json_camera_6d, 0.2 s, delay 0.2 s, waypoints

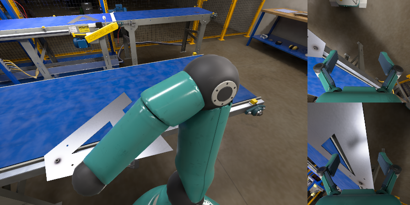R -171 210 490, -19 26 94, 3 96 -26, 91. L -397 277 221, 0 71 71, -47 62 -62, 96. Head -62 45. Camera 510, 0 -71 -71
{"right": {"position": [-0.171, 0.210, 0.490], "rotation": [0.980, 0.020, 0.196, 0.033, 0.964, -0.263], "gripper": 0.091}, "left": {"position": [-0.397, 0.277, 0.221], "rotation": [0.883, 0.332, -0.332, -0.470, 0.624, -0.625], "gripper": 0.096}, "head": [-1.082, 0.784]}

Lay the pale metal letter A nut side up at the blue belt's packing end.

{"right": {"position": [-0.182, 0.216, 0.490], "rotation": [0.991, -0.022, 0.131, 0.020, 1.000, 0.011], "gripper": 0.085}, "left": {"position": [-0.398, 0.277, 0.222], "rotation": [0.883, 0.332, -0.333, -0.470, 0.624, -0.624], "gripper": 0.096}, "head": [-1.076, 0.786]}
